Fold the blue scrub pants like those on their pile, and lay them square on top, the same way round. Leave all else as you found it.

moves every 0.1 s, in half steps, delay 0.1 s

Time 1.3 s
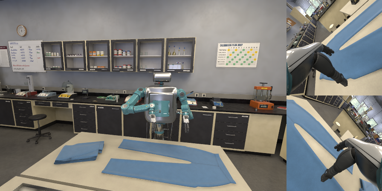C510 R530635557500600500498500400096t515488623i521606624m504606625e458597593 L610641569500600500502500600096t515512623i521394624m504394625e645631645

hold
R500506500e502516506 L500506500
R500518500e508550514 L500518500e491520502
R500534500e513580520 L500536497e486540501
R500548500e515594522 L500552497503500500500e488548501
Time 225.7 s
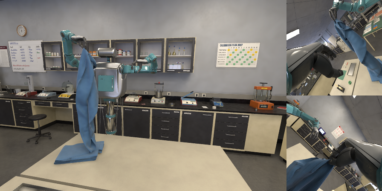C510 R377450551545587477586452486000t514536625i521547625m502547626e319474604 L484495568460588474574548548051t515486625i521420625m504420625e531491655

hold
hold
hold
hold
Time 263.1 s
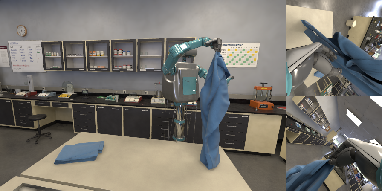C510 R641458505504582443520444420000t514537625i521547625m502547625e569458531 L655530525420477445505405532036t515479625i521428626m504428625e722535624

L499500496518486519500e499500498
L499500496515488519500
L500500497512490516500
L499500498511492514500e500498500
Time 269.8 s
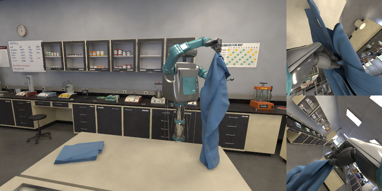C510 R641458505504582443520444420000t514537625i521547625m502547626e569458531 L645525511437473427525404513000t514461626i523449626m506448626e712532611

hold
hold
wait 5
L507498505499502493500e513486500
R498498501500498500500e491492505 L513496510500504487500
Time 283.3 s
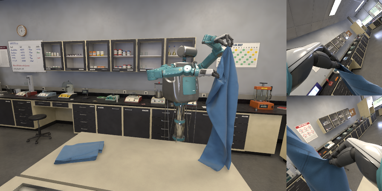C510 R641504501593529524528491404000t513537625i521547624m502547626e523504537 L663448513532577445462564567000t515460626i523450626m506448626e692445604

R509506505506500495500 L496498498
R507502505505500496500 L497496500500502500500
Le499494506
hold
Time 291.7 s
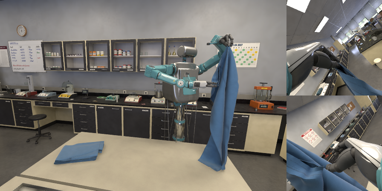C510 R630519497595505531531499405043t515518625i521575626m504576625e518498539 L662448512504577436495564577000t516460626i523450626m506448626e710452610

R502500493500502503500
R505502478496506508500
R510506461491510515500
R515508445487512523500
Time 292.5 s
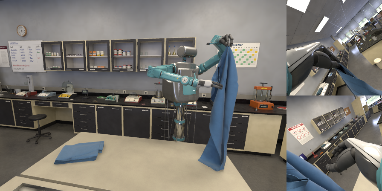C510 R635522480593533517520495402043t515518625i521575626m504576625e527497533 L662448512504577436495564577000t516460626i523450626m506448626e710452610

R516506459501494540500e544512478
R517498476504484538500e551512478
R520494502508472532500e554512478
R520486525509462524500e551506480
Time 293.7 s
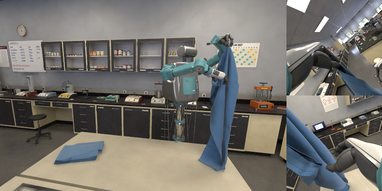C510 R640513492548555568578509438043t515518625i521575626m504576625e551503525 L662448512504577436495564577000t516460626i523450626m506448626e710452610

R498496504
hold
hold
hold
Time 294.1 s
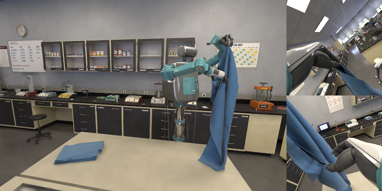C510 R640511494545554571581507442043t515518625i521575626m504576625e552503525 L662448512504577436495564577000t516460626i523450626m506448626e710452610

hold
hold
hold
hold
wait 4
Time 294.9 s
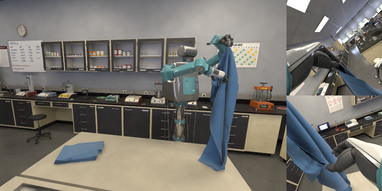C510 R640511494545554571581507442043t515518625i521575626m504576625e552503525 L662448512504577436495564577000t516460626i523450626m506448626e710452610

hold
hold
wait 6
R504502505t500507500i500494500m500495500
R509506511
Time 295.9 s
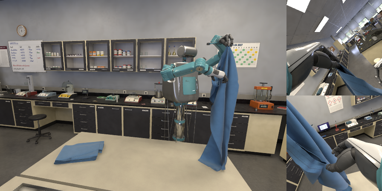C510 R640511494545554571581507442043t515518625i521575626m504576625e552503525 L662448512504577436495564577000t516460626i523450626m506448626e710452610

R511508514i500494500m500495500
R511508517t500503499i500497499m500499500
R512510519t500501500i500499500m500498500
R513512520
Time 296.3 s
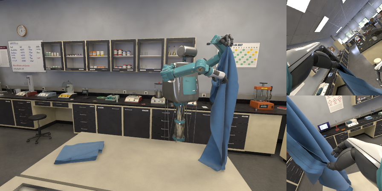C510 R642513496546554571581507442030t515525625i521569626m504570625e551504525 L662448512504577436495564577000t516460626i523450626m506448626e710452610

R513512520t500499500
R513512520
R513514520
R513514520
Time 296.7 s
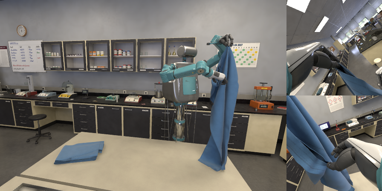C510 R645516501546554571581507442030t515525624i521569626m504569625e550507526 L662448512504577436495564577000t516460626i523450626m506448626e710452610

R512512519
R511512517
R510512515
R508510514
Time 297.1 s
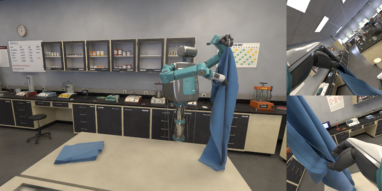C510 R648518505545554571581507442030t515524624i521569626m504569625e549508526 L662448512504577436495564577000t516460626i523450626m506448626e710452610

R506508511
R505508509
hold
hold
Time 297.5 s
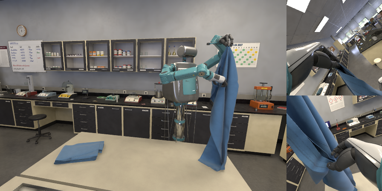C510 R649520507546554571581507442030t515524624i521569626m504569625e549509527 L662448512504577436495564577000t516460626i523450626m506448626e710452610

hold
hold
hold
hold
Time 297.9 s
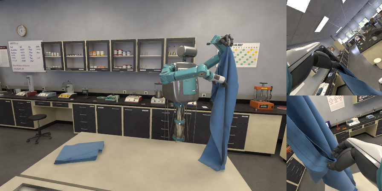C510 R649520507546554571581507442030t515524624i521569626m504569625e549509527 L662448512504577436495564577000t516460626i523450626m506448626e710452610

hold
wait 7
R497500505
R496502508
R497502510
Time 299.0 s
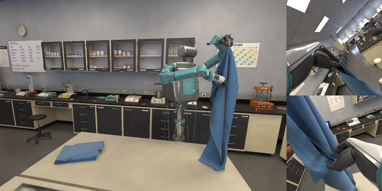C510 R649520508545554571581507442030t515524624i521569626m504569625e548510527 L662448512504577436495564577000t516460626i523450626m506448626e710452610

R499502508
R501502507
R502504506
R501502504
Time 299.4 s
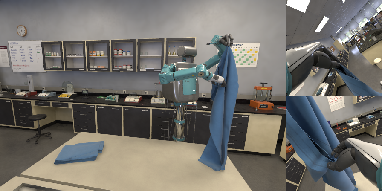C510 R649521509546554571581507442030t515524624i521569626m504569625e548510527 L662448512504577436495564577000t516460626i523450626m506448626e710452610

hold
hold
hold
hold
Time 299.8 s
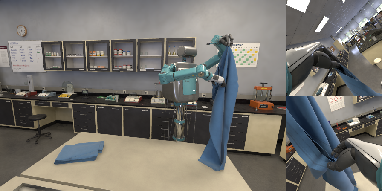C510 R649521509546554571581507442030t515524624i521569626m504569625e547510527 L662448512504577436495564577000t516460626i523450626m506448626e710452610

hold
hold
hold
hold
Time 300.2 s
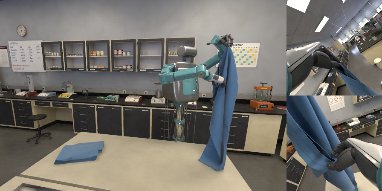C510 R649521509546554571581507442030t515524624i521569626m504569625e547510527 L662448512504577436495564577000t516460626i523450626m506448626e710452610

hold
hold
hold
hold
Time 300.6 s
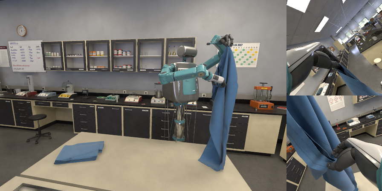C510 R649521509546554571581507442030t515524624i521569626m504569625e547510527 L662448512504577436495564577000t516460626i523450626m506448626e710452610

hold
hold
Rt500504500i500495500m500496500
Rt500505500i500494500m500495500
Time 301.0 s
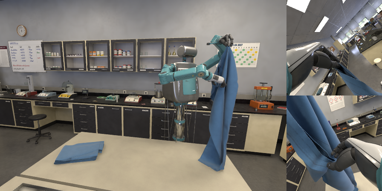C510 R649521509545554571581507442029t515525624i521568626m504568625e547510527 L662448512504577436495564577000t516460626i523450626m506448626e710452610

Ri500494500m500495500
Rt500504500i500493500m500495500
Rt500504500i500494500m500495500
Ri500493500m500495500
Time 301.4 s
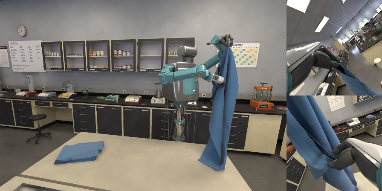C510 R649521509545554571581507442016t516530624i521560626m504562625e547510527 L662448512504577436495564577000t516460626i523450626m506448626e710452610

Rt500504500i500493499m500495500
Rt499504500i500493499m500495500
Rt499504500i500494499m500495500
Rt500505500i500495500m500495500
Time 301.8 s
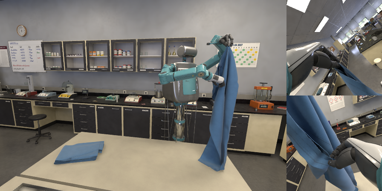C510 R649521509545554571581507442006t515534624i521553625m504557625e547510527 L662448512504577436495564577000t516460626i523450626m506448626e710452610

Rt500505500i500495500m500495500
Rt500506500i500495499m500494500
Rt500507499m500494499
Rt500506499i500496499m500498499
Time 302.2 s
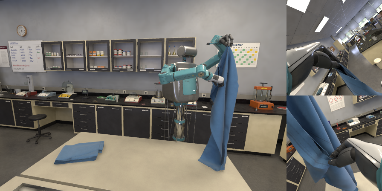C510 R649521509545554571581507442001t515536626i521552626m504551626e547510527 L662448512504577436495564577000t516460626i523450626m506448626e710452610

Rt501517494i499488495m501494496
Rt503528489i498481492m501491495
Rt504533485i497478490m501488494
hold
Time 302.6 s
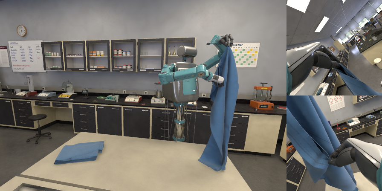C510 R649521509546554571581507442000t515537625i521549625m504550625e547510527 L662448512504577436495564577000t516460626i523450626m506448626e710452610

Rt504533485
hold
hold
hold
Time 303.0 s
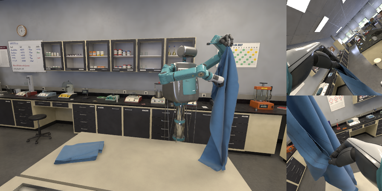C510 R649521509546554571581507442000t515537625i521550625m504549625e547510527 L662448512504577436495564577000t516460626i523450626m506448626e710452610

hold
hold
hold
hold
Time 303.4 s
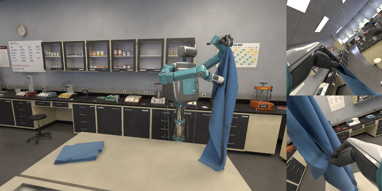C510 R649521509546554571581507442000t515537625i521550625m504549625e547510527 L662448512504577436495564577000t516460626i523450626m506448626e710452610

hold
hold
hold
hold
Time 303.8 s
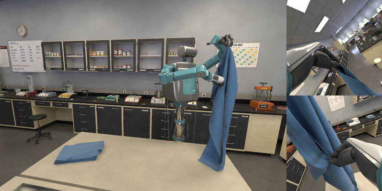C510 R649521509546554571581507442000t515537625i521550625m504549625e547510527 L662448512504577436495564577000t516460626i523450626m506448626e710452610

hold
hold
hold
hold
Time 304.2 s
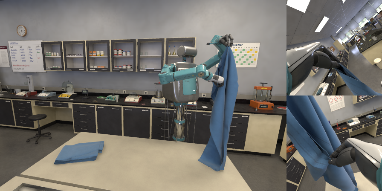C510 R649521509546554571581507442000t515537625i521550625m504549625e547510527 L662448512504577436495564577000t516460626i523450626m506448626e710452610

hold
hold
hold
hold
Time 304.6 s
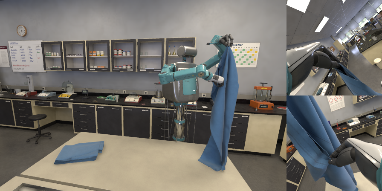C510 R649521509546554571581507442000t515537625i521550625m504549625e547510527 L662448512504577436495564577000t516460626i523450626m506448626e710452610

hold
hold
hold
hold
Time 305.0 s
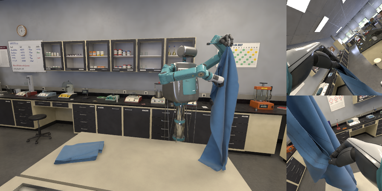C510 R649521509546554571581507442000t515537625i521550625m504549625e547510527 L662448512504577436495564577000t516460626i523450626m506448626e710452610

hold
hold
hold
hold
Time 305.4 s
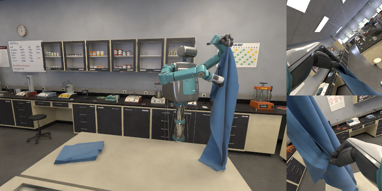C510 R649521509546554571581507442000t515537625i521550625m504549625e547510527 L662448512504577436495564577000t516460626i523450626m506448626e710452610

hold
hold
hold
hold
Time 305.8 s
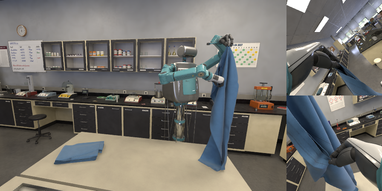C510 R649521509546554571581507442000t515537625i521550625m504549625e547510527 L662448512504577436495564577000t516460626i523450626m506448626e710452610

hold
hold
hold
hold
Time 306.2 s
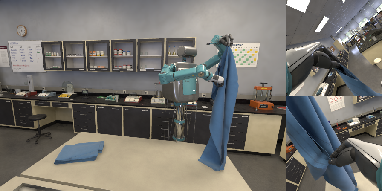C510 R649521509546554571581507442000t515537625i521550625m504549625e547510527 L662448512504577436495564577000t516460626i523450626m506448626e710452610

hold
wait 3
R493498498497500500500
R486494498494502499500 L500498500500498500500
R482492496493502501500
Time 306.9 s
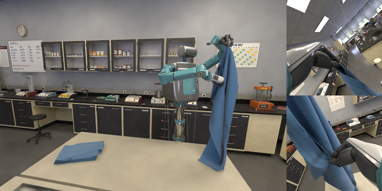C510 R648521509546555570581506442000t515537625i521550625m504549625e547510527 L663448512504577436495564577000t516460626i523450626m506448626e710452610

R479490496490502500500 L500498503501496502500
R481488495489502499500 L501498504500496503500
R481488495489502499500 L501498504498496501500
R479488493490502500500 L504498505500496500500
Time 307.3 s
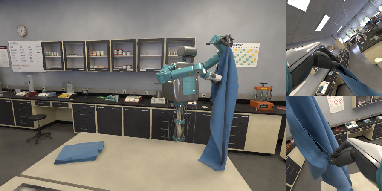C510 R644519508547560565580502440000t515537625i521550625m504549625e543508528 L663448513505577436492564576000t516460626i523450626m506448626e709452610

R479486493489502499500 L504498505500496500500
R481484492489502499500 L504496505500494503500
R483484491489502499500 L505496506500494503500
R483482491487502500500 L506496508
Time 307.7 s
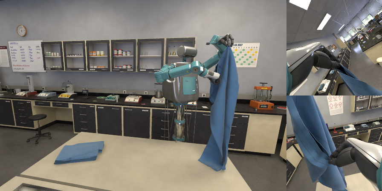C510 R639516506549565558579496439000t515537625i521550625m504548625e538506529 L664448514507577436489564576000t516460626i523450626m506448626e709451610

R484480490486502498500 L507498509500494500500
R486478488486502498500 L509496511501494502500
R487478487486502498500 L507496512501494502500
R490478485486502498500 L509496511498494501500
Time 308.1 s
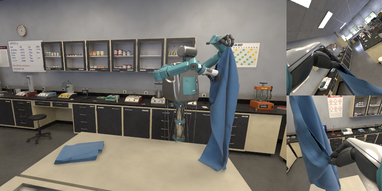C510 R636511503550570551578489439000t515537625i521550625m504548625e536504530 L666447516509577437485564576000t516460626i523450626m506448626e710450611

R492478483484504500500 L510496513498494501500
R494476482484504500500 L513496513501494502500
R498474481484504500500 L514496514501494502500
R502472480483504498500 L515496516498494501500
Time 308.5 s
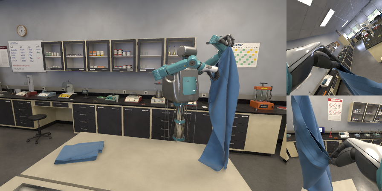C510 R635507499552575541576481438000t515537625i521550625m504548625e535502530 L668447518510577437481563575000t516460626i523450626m506448626e711450613

R505472481483502498500 L515494516498494501500
R510470480483502498500 L514494517501494502500
R511470479483504498500 L516494518501492502500
R515468478483504498500 L518496519500492503500
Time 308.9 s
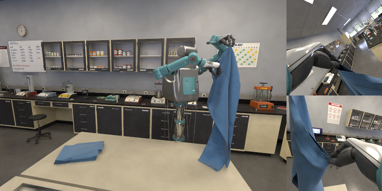C510 R637501494553579531575473440000t515537625i521550625m504548625e538500529 L672446521513577438477563574000t516460626i523450626m506448626e713449615

R518468478483504498500 L518496519500492503500e508492517
R524466479483504498500 L518496519501494502500
R525466477482504499500e525478490 L519494521500494500500
R528466478482504499500e528480491 L519494521500494500500
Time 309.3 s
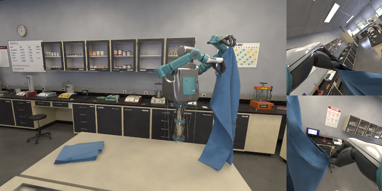C510 R642494488555581519573465442000t515537625i521550625m504548625e543497526 L675446525515577438472563572000t516460626i523450626m506448626e715448618

R531466478483504498500e531482491 L519494521500492503500
R534466481482504496500e529482492 L519494521500492503500
R535464480480504498500 L519494521501492502500
R536464482482504499500 L519494521501494502500
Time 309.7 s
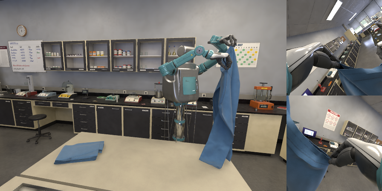C510 R648488484556582509571457444000t515537625i521550625m504548625e548494525 L679445529517577439468563571000t516460626i523450626m506448626e717448620

R538464483483504498500 L518494519500494503500
R537464486483504498500 L518496519498492501500
R537464486482504499500 L518496519500492500500
R537464489482504499500 L518494519501494502500
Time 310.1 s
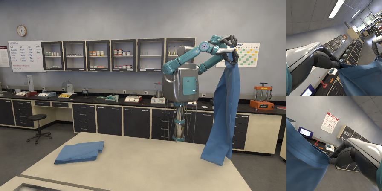C510 R657479479557582495570449449000t515537625i521550625m504548625e558488524 L684444533519577440463563569000t516460626i523450626m506448626e719448624

R537464489482504496500 L515494519500494503500
R535462490482504496500 L516496518500492503500
R532462492483504498500 L515496516501492502500
R528462493483504498500m501492495 L514496514501494502500
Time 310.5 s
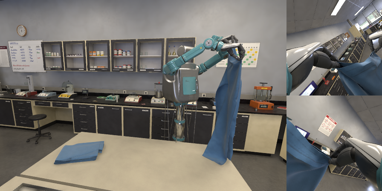C510 R664471477557580484568442454000t515537625i521549625m504548625e565484524 L687444537521578441459562567000t516460626i523450626m506448626e720447626

R526464495483502498500 L512496516500494500500
R523464494483502498500 L511496514498494501500
R525466496484504500500 L510496513500494503500
R522466495486504498500 L511496511501494502500e499492511
